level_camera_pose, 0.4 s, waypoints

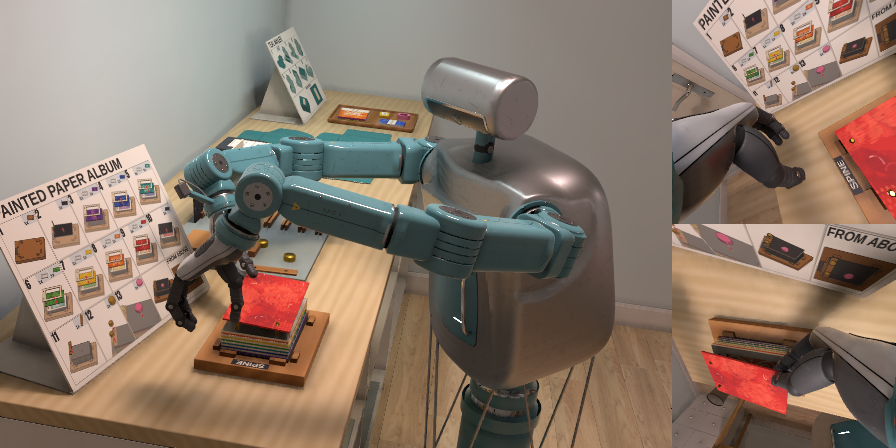R -96 622 1352, 63 18 -75, -12 98 14, 0, tips 16 41 124, 22 52 126, 3 52 125. L -135 596 1138, 20 98 0, 98 -20 1, 50, tips 15 -14 124, 21 -79 125, 4 -79 125. Base. Camera 717, 3 35 93, 100 -9 0
R476655588563518425488598514000t500500500i500500500m500500500 L466649535520598500598480501050t500500500i500500500m500500500 B500500500

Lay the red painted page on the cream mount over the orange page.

R476656588564517425489599513000t502534481i497474486m501490495 L466649535521598500598479502050
